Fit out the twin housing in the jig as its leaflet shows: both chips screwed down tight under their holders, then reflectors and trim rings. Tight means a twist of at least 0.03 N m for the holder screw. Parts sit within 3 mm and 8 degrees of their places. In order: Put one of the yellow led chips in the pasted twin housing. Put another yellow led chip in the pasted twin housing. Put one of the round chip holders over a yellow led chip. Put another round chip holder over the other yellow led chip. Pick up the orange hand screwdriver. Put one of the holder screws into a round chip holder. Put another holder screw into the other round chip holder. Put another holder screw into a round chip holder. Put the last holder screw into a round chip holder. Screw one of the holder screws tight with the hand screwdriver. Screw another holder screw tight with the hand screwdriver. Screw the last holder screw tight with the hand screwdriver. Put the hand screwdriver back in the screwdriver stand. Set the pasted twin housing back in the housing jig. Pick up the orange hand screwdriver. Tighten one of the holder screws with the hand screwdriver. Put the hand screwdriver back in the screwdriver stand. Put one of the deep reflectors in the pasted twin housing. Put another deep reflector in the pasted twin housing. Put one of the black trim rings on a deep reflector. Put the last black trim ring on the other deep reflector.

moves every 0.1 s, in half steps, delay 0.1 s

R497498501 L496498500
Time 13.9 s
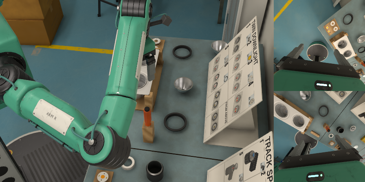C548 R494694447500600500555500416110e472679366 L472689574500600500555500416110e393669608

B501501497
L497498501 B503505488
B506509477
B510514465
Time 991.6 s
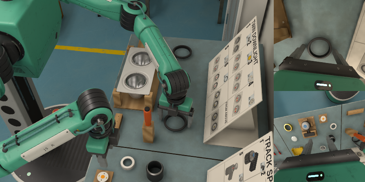C548 R469715381500600500518500598050e384689356 L523769450500600500594500465100e486706536

L499498504500500500493
hold
L499498504500500500493
L497498501
L497498501498500499493
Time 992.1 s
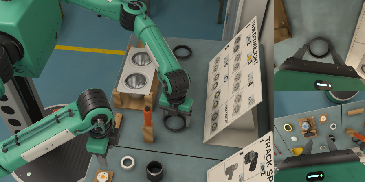C548 R469715381500600500518500598050e384689356 L523769450500600500594500465086e486706536

hold
hold
hold
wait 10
L499486502
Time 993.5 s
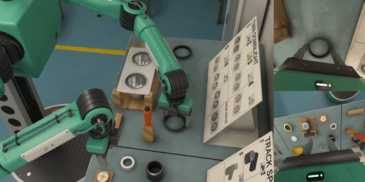C548 R469715381500600500518500598050e384689356 L523769450500600499594500465086e486706536

L499472502
L499460504
L497456503
L497452503
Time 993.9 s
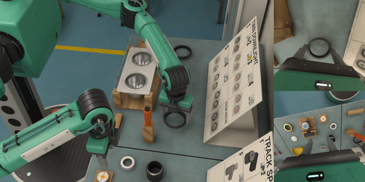C548 R469715381500600500518500598050e384689356 L523763450500600499594499465086e486704537

L497444503
L495436507
L492432510
L488432515502500501500
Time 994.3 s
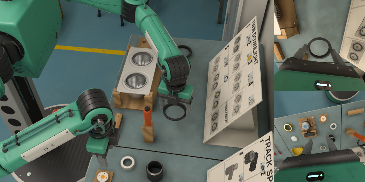C548 R469715381500600501518499598050e384689356 L522751451500600499594499465086e488698538

L485440518e506480511
Re504500501 L476454527
L466466538e516498543
L455472549
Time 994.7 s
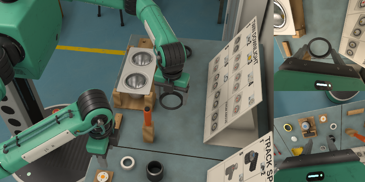C548 R469715381500600501518499598050e384690357 L518740455500600500594500465086e490693543

L445484558
L444488560
L443492559
L444496555
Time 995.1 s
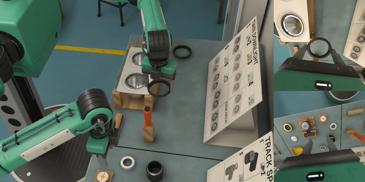C548 R469715381500600501518499598050e384688356 L507737466501600500594499465086e494694556

L449500553
L452504550
L452506550
L457506545
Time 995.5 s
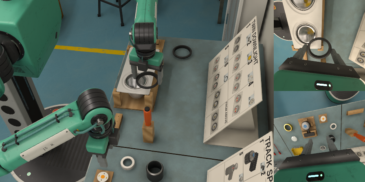C548 R469715381500600501518499598050e384688356 L497737477500600500594500465086e496695568

L462506541
L467506534
L471510531
L477514525
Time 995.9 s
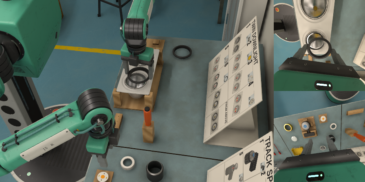C548 R469715381500600501518499598050e384688356 L489739485500600500594500465086e496697576

L481516521
L489510511
hold
hold
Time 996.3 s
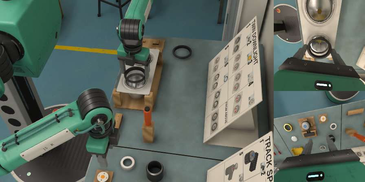C548 R469715381500600500518500598050e384688356 L486742488500600500594500465086e496699579

hold
L499498504
L499502504
L497506501
L497508501
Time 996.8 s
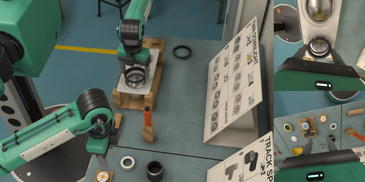C548 R469715381500600500518500598050e384688356 L486742488500600500594500465086e496700579

L497510501
L499510502
L499508502
L497506501
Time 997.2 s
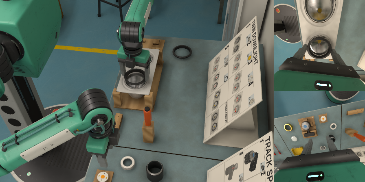C548 R469715381500600500518500598050e384688356 L486744488500600500594500465086e496701579

L497506503
L499506502
L499504502
L499502502
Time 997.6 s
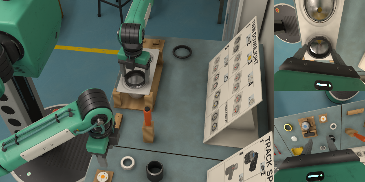C548 R469715381500600500518500598050e384688356 L487746488500600500594500465086e496702580

L497502503
L499504504
hold
L499502502
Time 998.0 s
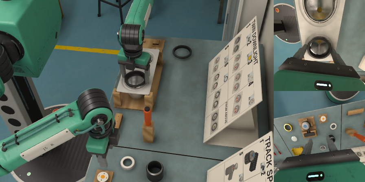C548 R469715381500600500518500598050e384688356 L486747488500600500594500465086e496702580

hold
L497500501
L499500502
L499502502
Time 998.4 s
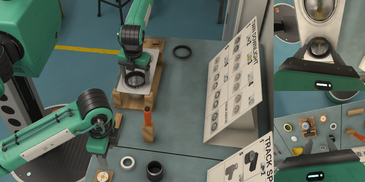C548 R469715381500600500518500598050e384688356 L486747488500600500594500465086e496703580

hold
L499500504
L499500504
L497502501
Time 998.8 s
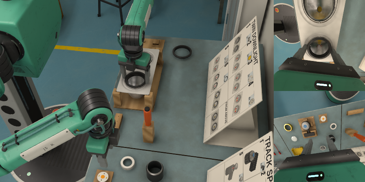C548 R469715381500600500518500598050e384688356 L487748488500600500594500465086e496703580

L497502501
hold
L499500504
L499502502
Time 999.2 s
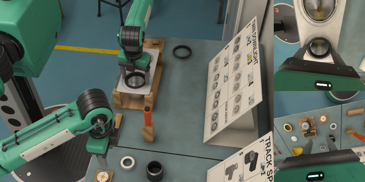C548 R469715381500600500518500598050e384688356 L486749488500600500594500465086e496703580

L499502502
L499498502
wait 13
L499496502
hold
L499498502
hold
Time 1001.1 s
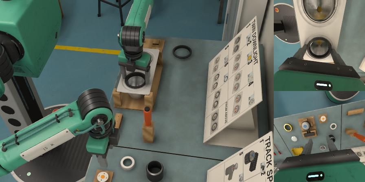C548 R469715381500600500518500598050e384688356 L487749488500600500594500465086e496703580

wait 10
L497498501500500500514
hold
hold
hold
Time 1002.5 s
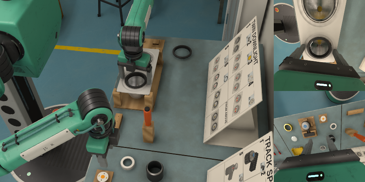C548 R469715381500600500518500598050e384688356 L486749488500600500594500465100e496703580

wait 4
L499482502
L500466504
L505460510
L513464522
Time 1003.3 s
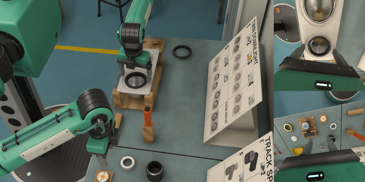C548 R469715381500600500518500598050e384688356 L487744488500600500594500465100e496701580

L528470539
L542476553
L548486559
L548492559
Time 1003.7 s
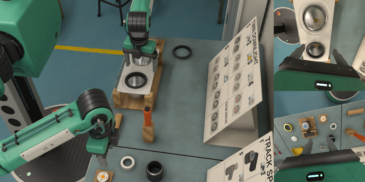C548 R469715381500600500518500598050e384688356 L494739496500600500594500465100e496698587

L551496563
L555498569499500497500
L557498569
L558498572
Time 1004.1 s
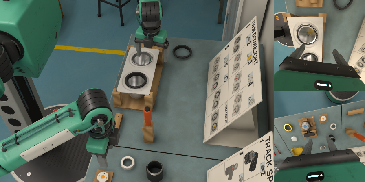C548 R469715381500600501518499598050e384688356 L505738510501600500594499465100e494697599

L558498572
L558500572
L557508574
L557518574
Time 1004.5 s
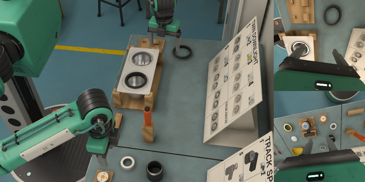C548 R469715381500600500518499598050e384688356 L517739524501600500594499465100e491697612

L557524574500500500500
L553528568
L544532558
L537536549
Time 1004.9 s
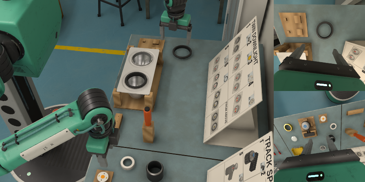C548 R469715381500600500518500598050e384688356 L529744539500600499594500465100e487699621

L533544543
L527554536
L518556524
L509550514
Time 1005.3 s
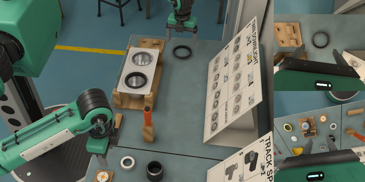C548 R469715381500600500518500598050e384688356 L536755547500600500594500465100e485703625

L503544508
L499538504
L497530501
L497522501
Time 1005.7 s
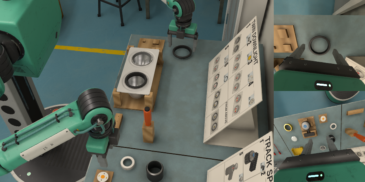C548 R469715381500600500518500598050e384688356 L537764548500600500594500465100e484707625

L500514500
L499510502
L497506501
L497504503
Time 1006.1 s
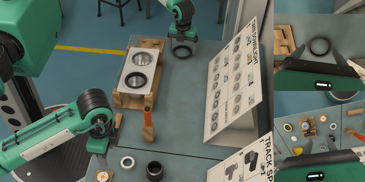C548 R469715381500600500518500598050e384688356 L537767548500600500594499465100e483709625

hold
L499500502
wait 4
L499498502
L501500503
hold
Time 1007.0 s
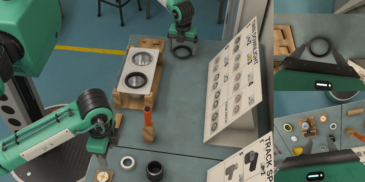C548 R469715381500600500518500598050e384688356 L537768548500600500594499465100e483709625

L499502502
hold
hold
hold
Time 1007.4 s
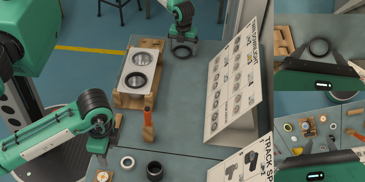C548 R469715381500600500518500598050e384688356 L537769548500600500594499465100e483709625

L497498501500500500493
hold
L499498502500500500493
hold
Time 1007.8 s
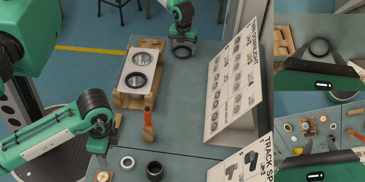C548 R469715381500600500518500598050e384688356 L537768548500600500594500465093e483709625

L499498502500500500493
hold
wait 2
L497498501498500499493
L497498501498500499504
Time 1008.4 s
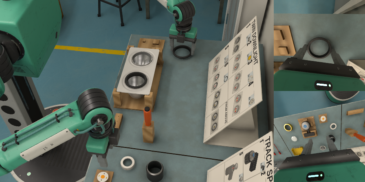C548 R469715381500600500518500598050e384688356 L537768548500600500594500465084e483709625

L497498503500500500500
hold
L499498502
hold
hold
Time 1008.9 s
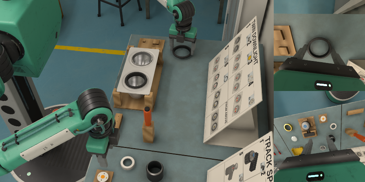C548 R469715381500600500518500598050e384688356 L537768548500600500594500465084e483709625

hold
L499486502
L499472502
L497460501
L496456500
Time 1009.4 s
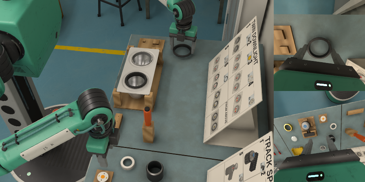C548 R469715381500600500518500598050e384688356 L537766548500600500594499465084e483708625

L496448500
L493444497
L483438489
L474436483
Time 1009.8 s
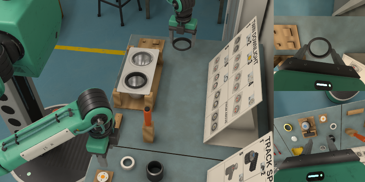C548 R469715381500600500518500598050e384688356 L536755548500600500594499465084e484704626

L467446481
L462454477
L451462472
L442466467
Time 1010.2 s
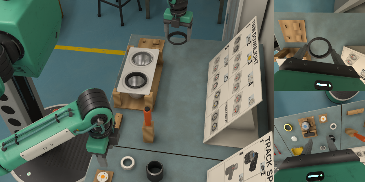C548 R469715381500600500518500598050e384688356 L530744544501600500594499465084e485700625

L437472463e508486484
L434480459
L434490459
L437498463
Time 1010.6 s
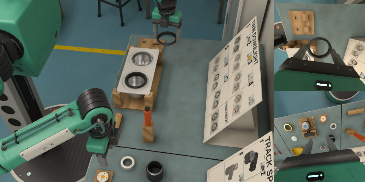C548 R469715381500600500518500598050e383687356 L518738535501600500594499465084e486697623

L443500465
L441502464
L446502468
L449502471
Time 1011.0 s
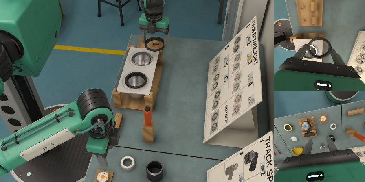C548 R469715381500600500518500598050e383687356 L505738527501600500594499465084e488698618

L454504475
L461506478
L468512483
L475514488
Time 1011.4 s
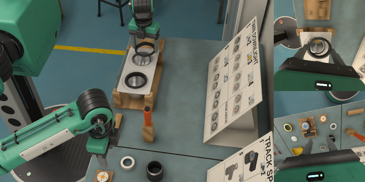C548 R469715381500600500518500598050e383687356 L496739521501600500594499465084e490699613

L485510494
hold
hold
hold
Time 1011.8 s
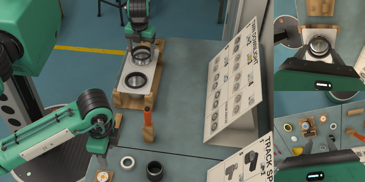C548 R469715381500600500518500598050e383687356 L493742519500600500594500465084e491700611

hold
hold
L499500502
hold
hold
L499498502
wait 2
L497502503
L497508503
L497512501
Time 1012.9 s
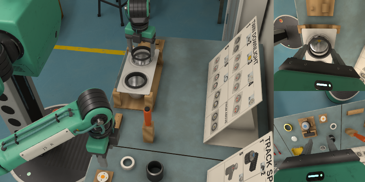C548 R469715381500600500518500598050e383687356 L493742519500600500594500465084e491701611

L499510502502500501500
L497508501
L497508501
L499506504
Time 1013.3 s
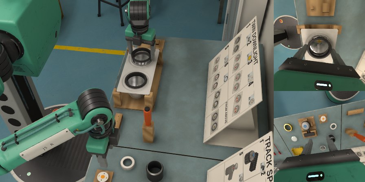C548 R469715381500600500518500598050e383687356 L492745519500600501594500465084e491702611

L499504504
hold
L499502502
L499502502
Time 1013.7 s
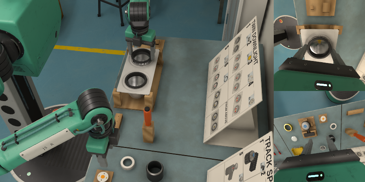C548 R469715381500600500518500598050e383687356 L492746519500600501594500465084e490702611

L499502502
L497502501
L497502501
hold
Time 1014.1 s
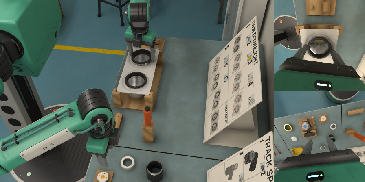C548 R469715381500600500518500598050e383687356 L492747519500600501594500465084e490703611

L499502504
hold
L499502502
hold
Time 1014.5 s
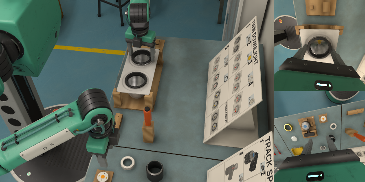C548 R469715381500600500518500598050e383687356 L492747519500600501594500465084e490703611

L499502502
hold
L499502504
hold
